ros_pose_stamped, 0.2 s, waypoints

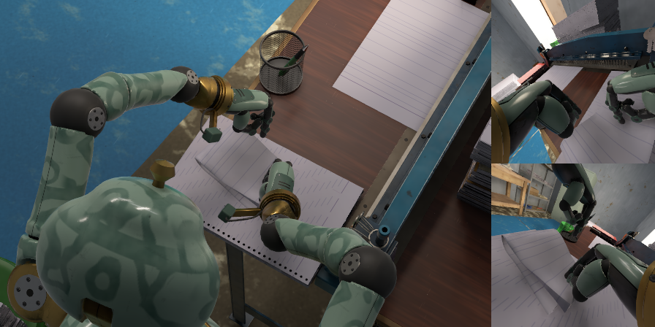R 451 73 34, 13 36 -92, 97 14 20, 0, tips 18 37 67, 15 39 103, 5 36 62. L 503 117 88, -9 -30 -95, -90 44 -5, 0, tips 18 -38 67, 14 -40 104, 5 -37 63. Camera -35 -206 1309, 35 23 -91, 54 -84 -1
right_pose: {position: {x: 0.4509, y: 0.0726, z: 0.0343}, orientation: {x: -0.628, y: -0.753, z: -0.186, w: 0.066}}
right_gripper: {position: 0.0000}
right_thumb: {thumb_x: 0.0181, thumb_y: 0.0371, thumb_z: 0.0673}
right_index: {index_x: 0.0149, index_y: 0.0386, index_z: 0.1030}
right_middle: {middle_x: 0.0049, middle_y: 0.0362, middle_z: 0.0623}
left_pose: {position: {x: 0.5031, y: 0.1171, z: 0.0878}, orientation: {x: 0.519, y: -0.840, z: 0.104, w: 0.120}}
left_gripper: {position: 0.0000}
left_thumb: {thumb_x: 0.0178, thumb_y: -0.0376, thumb_z: 0.0674}
left_index: {index_x: 0.0144, index_y: -0.0404, index_z: 0.1044}
left_middle: {middle_x: 0.0052, middle_y: -0.0369, middle_z: 0.0626}

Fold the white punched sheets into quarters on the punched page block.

right_pose: {position: {x: 0.4505, y: 0.0729, z: 0.0315}, orientation: {x: -0.628, y: -0.753, z: -0.184, w: 0.066}}
right_thumb: {thumb_x: 0.0181, thumb_y: 0.0372, thumb_z: 0.0674}
right_index: {index_x: 0.0153, index_y: 0.0346, index_z: 0.1017}
right_middle: {middle_x: 0.0049, middle_y: 0.0363, middle_z: 0.0623}
left_pose: {position: {x: 0.4894, y: 0.1470, z: 0.0816}, orientation: {x: 0.524, y: -0.838, z: 0.140, w: 0.065}}
left_thumb: {thumb_x: 0.0178, thumb_y: -0.0370, thumb_z: 0.0672}
left_index: {index_x: 0.0144, index_y: -0.0398, index_z: 0.1045}
left_middle: {middle_x: 0.0051, middle_y: -0.0371, middle_z: 0.0631}
